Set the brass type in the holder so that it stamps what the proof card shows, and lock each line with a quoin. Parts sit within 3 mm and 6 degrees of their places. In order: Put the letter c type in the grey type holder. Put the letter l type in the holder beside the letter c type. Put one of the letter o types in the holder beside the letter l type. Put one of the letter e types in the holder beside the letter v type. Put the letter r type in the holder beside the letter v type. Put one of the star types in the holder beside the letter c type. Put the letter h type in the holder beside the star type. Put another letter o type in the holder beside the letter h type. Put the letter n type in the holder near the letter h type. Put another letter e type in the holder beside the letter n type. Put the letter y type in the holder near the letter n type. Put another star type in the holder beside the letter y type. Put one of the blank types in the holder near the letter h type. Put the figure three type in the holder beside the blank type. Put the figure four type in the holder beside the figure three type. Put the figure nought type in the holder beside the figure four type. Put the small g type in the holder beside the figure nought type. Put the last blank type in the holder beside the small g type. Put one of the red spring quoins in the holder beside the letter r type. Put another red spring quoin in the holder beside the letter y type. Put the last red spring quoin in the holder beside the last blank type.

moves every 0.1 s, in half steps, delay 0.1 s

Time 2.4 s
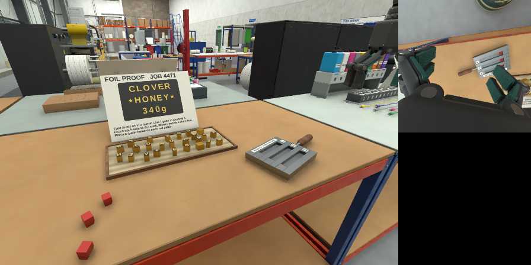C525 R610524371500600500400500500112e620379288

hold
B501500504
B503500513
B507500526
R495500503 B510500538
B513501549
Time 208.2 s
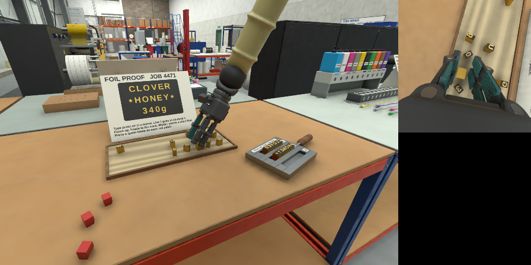C525 R497573394450584477458500591028e571417377

R499504498
hold
R499500498
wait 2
R500500500500500500488
hold
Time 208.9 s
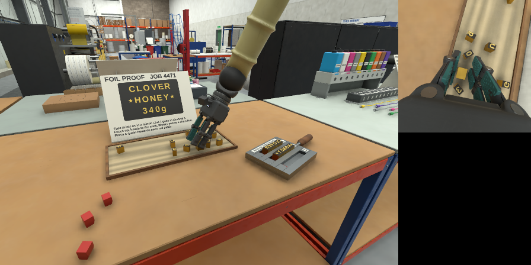C525 R497574394450584477458500591028e571418378

hold
hold
hold
R499498498500500500495
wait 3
R500494500
R500488500
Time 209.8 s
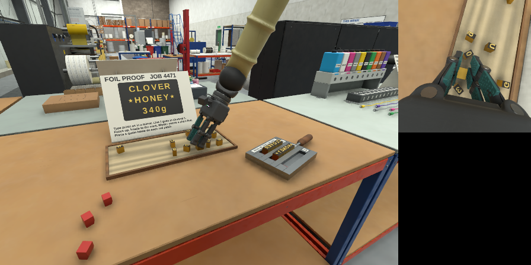C525 R497573394450584477459500591020e571418378

R499478498
R499468498
R500464500
R504464499
R524468495500498500500
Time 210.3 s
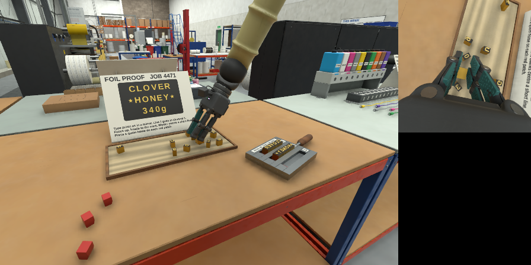C525 R497567394450584478459500591020e571413375

R545474490500496500500
R563478489500494500500
R573480489500492500500
R583484484499492498500
R590486481499492498500
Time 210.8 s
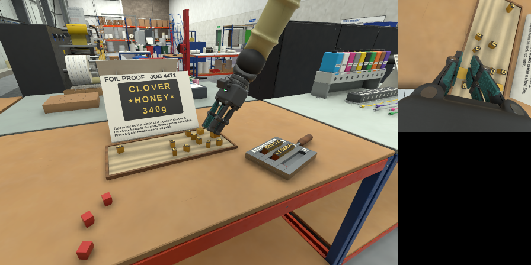C525 R514560391451584475454499589020e584404369

R595488478500490500500
R598490478500490500500
R600492482499490498500
R599496483499490498500
R599500483500490497500
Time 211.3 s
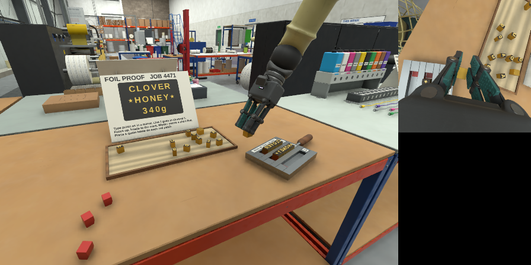C525 R538557387453583472447499585020e598401365

R600504482500490497500
R599508483499490498500
R593510485499490498500
R585512485499492498500
R577514486500492497500
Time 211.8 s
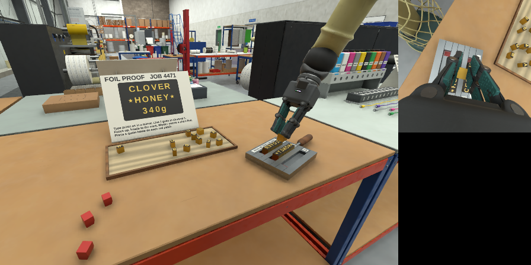C525 R565559382456584468440499580020e612399361

R565516485500492497500
R553520488
R531522495
R510524497500498500500
R500520497
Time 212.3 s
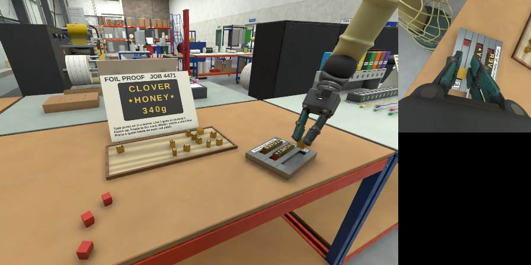C525 R578565380458584466437499577020e620403363

R499514498
R499506498
hold
hold
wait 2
R500500500
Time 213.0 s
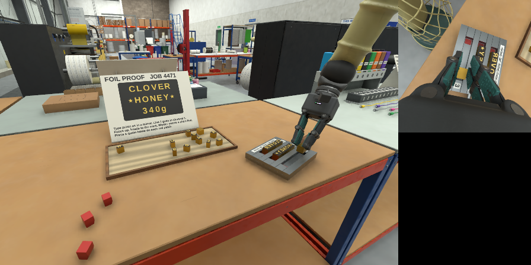C525 R578567380458584466437499577020e620405364

R501502502
R504506502
R504508502500502500500
R503510500
R500508500
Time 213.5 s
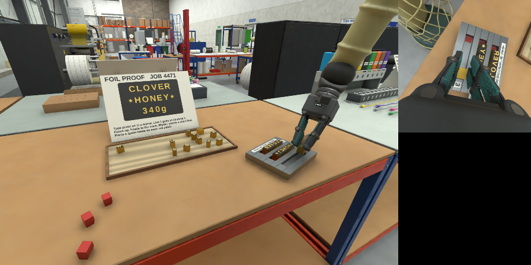C525 R579569380457584466437499578020e621406365

R500506500
R500506500
R500506500
R500506500
R501504502
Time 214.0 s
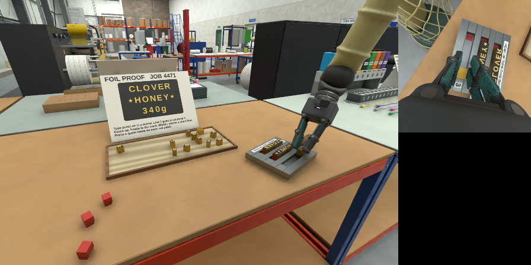C525 R579571380457584466437500578020e622409366

R501502502
R500502500
R500502500
hold
hold
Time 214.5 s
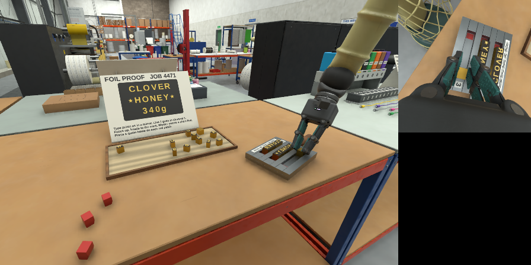C525 R580572381457584466437500578020e622409367

R500500500500500500515
R500500500500500500508
hold
hold
R499498498
R499490498
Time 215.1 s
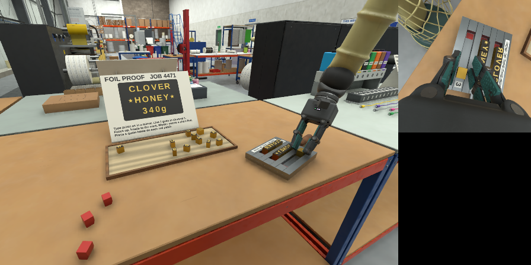C525 R580572381457584466437500578029e622409367

R499480498
R499468498
R499466498
R498478497
R499494498
